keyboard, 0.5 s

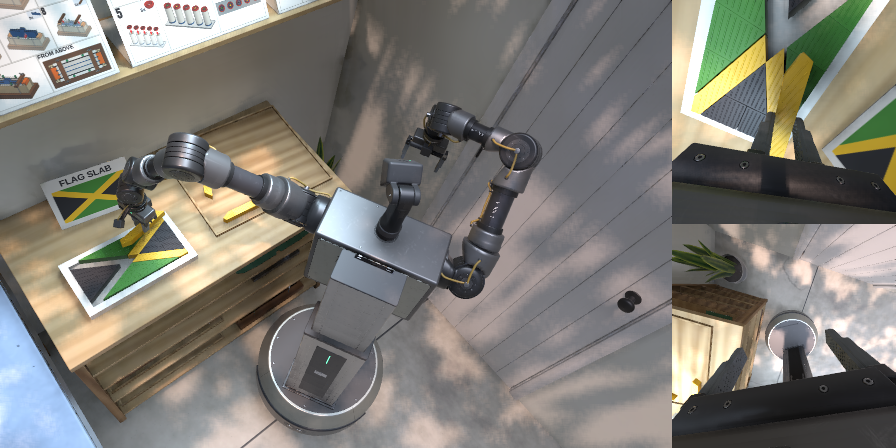R 517 1300 1095, 0 100 0, 93 0 -36, 110. L -366 1482 859, 0 100 0, -83 0 56, 25. Base. Camera 1574, 15 84 53, 98 -17 0

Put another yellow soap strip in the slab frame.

L> a42 f2 s102 q6 x5
